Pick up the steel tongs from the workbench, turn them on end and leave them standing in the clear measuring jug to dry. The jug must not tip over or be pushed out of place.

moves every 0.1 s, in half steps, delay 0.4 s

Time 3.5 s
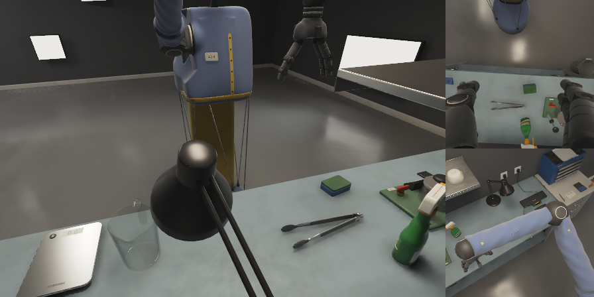C529 R570548469500600500596500527152t500408677i515590678m485590678e462456470

R502498503
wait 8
R503498501t500501500i500499500m500499500
R504500484500502500500t500505500i500495500m500495500e505488509
R508502463500506500500t500509500i500491500m500491500e509474518
R513510436502516499500t500507501i500498500m500498500e514468524
R517522413503528498500t500511503i500492502m500492502e524472525
R517534396504540495500t500503499i500495499m500495499e528490516
R516544395504548495500t500507498i500490499m500490499
R515554397504552495500t500505498i500492499m500492499e523564465
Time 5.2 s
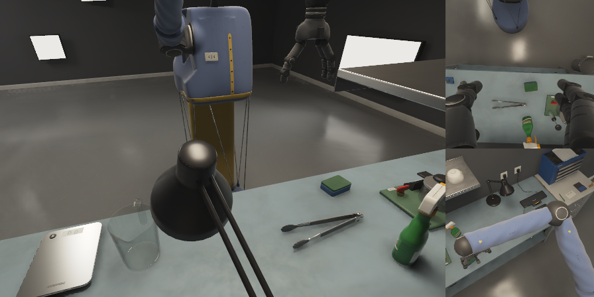C529 R571549462500600501597500523145t500415677i515583679m485583679e463453472

R516564402504552495500t500507499i500489499m500489499
R517572408504552495500t500507500i500488500m500488500
R518578417504552495500t500507500i500488500m500488500
R517586420504552495500t500507500i500487500m500487500e527594463
R515588421504552495500t500507500i500488500m500488500
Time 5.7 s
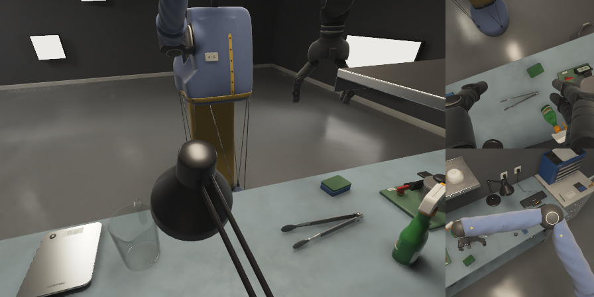C529 R576561434504600506598497482124t500426677i515572678m485572678e470455473

R515590421504552495500t500508500i500488500m500488500
R515594424504554495500t500508500
R515598428504554495500t500509500i500490492m500490492
R512602434504552495500t500509500i500492491m500492491e537604487
R513606448502550496500t500510499i500489484m500489484
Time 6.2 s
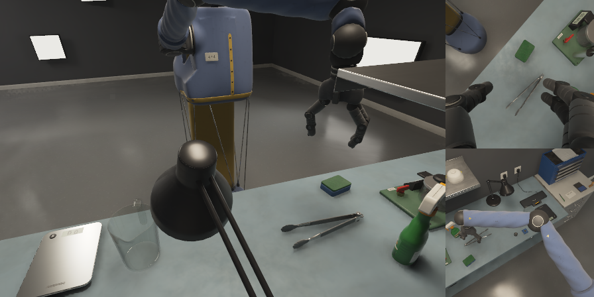C529 R580584410511599509578497438095t500436677i515553678m485553678e477479463

R516610460502546496500t500512492i500496492m500496492
R513604467501530497500t500512487i500496493m500496493
R511594472499514498500t500511486i500500499m500500499
R512576486499506498500t500511497i500494497m500494497e552568520
R509564495t500498503i500500499m500500499
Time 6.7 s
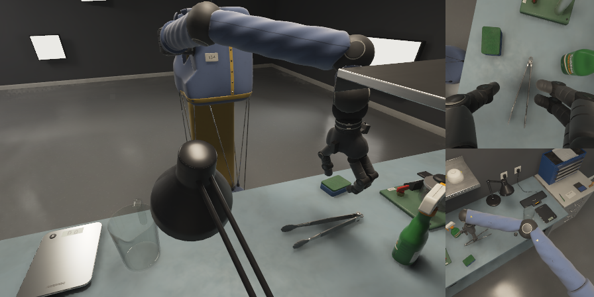C529 R585611392518598508540500408064t500451676i515537665m485537665e486505459

R504544500t500499498
R501532506t500499494i500502500m500502500
R499512505t500501494
R499504505
hold
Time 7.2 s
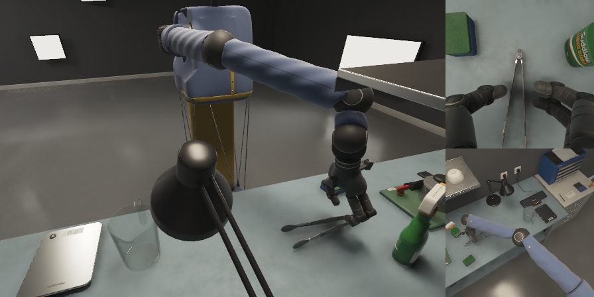C529 R587634386520598508530501405048t500463666i515534661m485534661e496524461

hold
hold
hold
R498498508
R496496509
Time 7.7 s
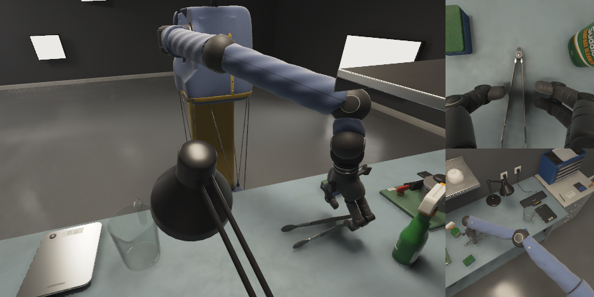C529 R587636386520598507530500405049t500464659i515535661m485535661e497528461

R498496508
hold
hold
hold
R503504510
R509510515
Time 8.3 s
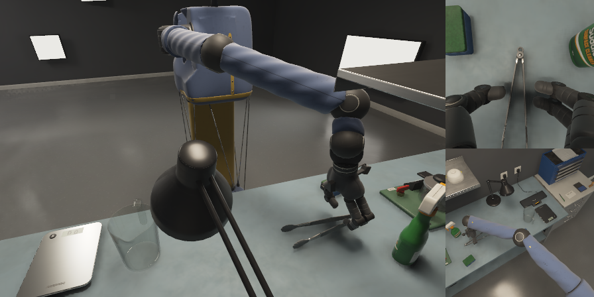C529 R587636387520598507530500405049t500464659i515535661m485535661e495527461

R510520517
R510526513t500503499i500496499m500496499
R505526509t500504499i500495499m500495499
R502524508
R500520507t500503500i500495500m500495500
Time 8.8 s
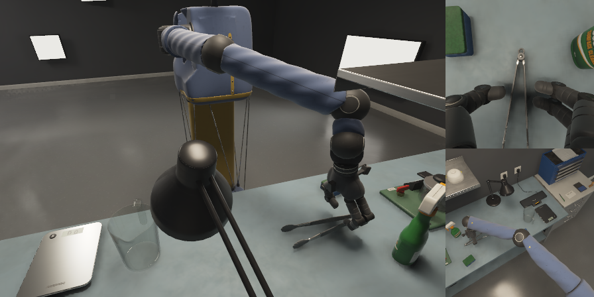C529 R588638388520598507530500405049t500464659i515535661m485535661e496528461

R500518507t500506500i500495500m500495500
R499512505i500495500m500501500
R497510507i500495500m500501500
Rt500502500i500495500m500502500
Rt500502500i500495500
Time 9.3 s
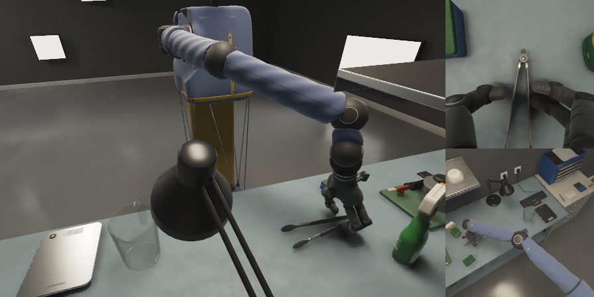C529 R590645389520598507530501405040t500468658i515530660m485530660e498533462

Rt500503500i500501500
Rt500503500
Rt500505497i500494497m500494498
Rt500511493i500487494m500488495
Rt500513492i500484493m500486494
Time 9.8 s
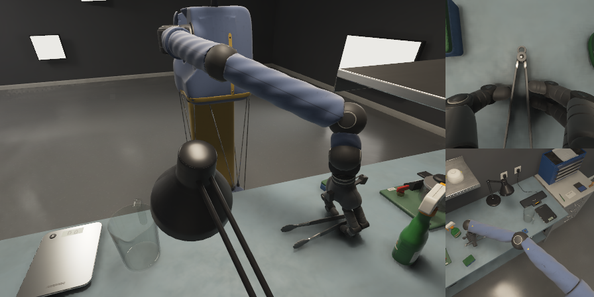C529 R590647389520598507530500405030t500473659i515523660m485530660e498535462

Rt500512494i500488495m500490496
Rt500511496i500489497m500491498
Rm500495499
Rt500510495i500490496m500495499
Rt500513494i500487495m500492498
